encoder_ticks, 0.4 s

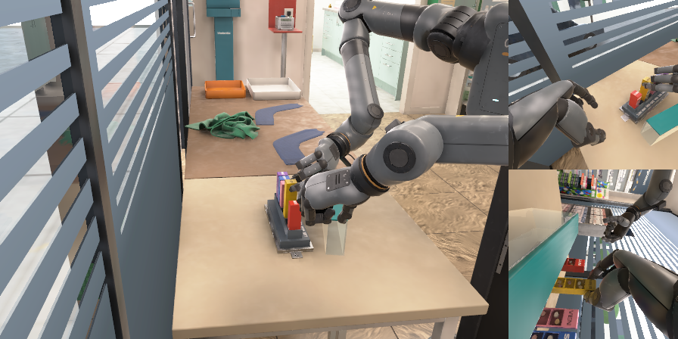R joints -39 98 -11 141 125 48 -110, 426 -348 133, 78 -42 -47, 58 76 29, 6, tips 17 31 123, 25 62 124, 6 45 63, -14 43 56. L joints 77 34 -82 95 81 -35 39, 530 -158 172, -32 -29 -90, -68 73 1, 28, tips 17 -16 123, 26 -77 125, 6 -44 75, -13 -40 66. Torso joints 699. Base. Camera 1042 282 552, -57 -72 -40, -78 62 1
1604,3159,1919,3656,3467,2598,802,6,17,31,123,25,62,124,6,45,63,-14,43,56,2921,2433,1115,3133,2975,1649,2487,28,17,-16,123,26,-77,125,6,-44,75,-13,-40,66,699,0,0,2048

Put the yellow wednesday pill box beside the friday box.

1619,3132,1899,3647,3454,2583,791,0,21,46,118,24,47,119,6,45,63,-13,43,56,2920,2433,1115,3133,2976,1649,2487,28,17,-16,123,27,-77,125,6,-44,75,-13,-40,66,699,0,0,2048
